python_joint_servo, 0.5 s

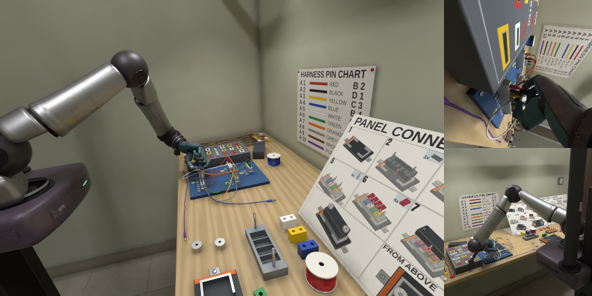R joints -29 67 34 85 -91 94 81, 484 235 54, 0 -83 -56, 100 0 0, 0, tips 17 41 106, 19 57 108, 6 45 63, -10 43 56, -22 42 51. Torso joints 664. Base. Camera 482 -495 405, 13 93 -35, 98 -18 -12
arm.servo_j([-0.512, 1.162, 0.588, 1.488, -1.586, 1.644, 1.408])
arm.gripper.move(0.000)
arm.move_thumb(0.017, 0.041, 0.106)
arm.move_index(0.019, 0.057, 0.108)
arm.move_middle(0.006, 0.045, 0.063)
arm.move_ring(-0.010, 0.043, 0.056)
arm.move_little(-0.022, 0.042, 0.051)
torso.move(0.664)
base.move(0.000, 0.000, 0.000)

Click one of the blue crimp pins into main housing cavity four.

arm.servo_j([-0.518, 1.179, 0.604, 1.463, -1.592, 1.661, 1.398])
arm.move_thumb(0.020, 0.058, 0.094)
arm.move_index(0.022, 0.041, 0.097)
arm.move_little(-0.021, 0.042, 0.051)
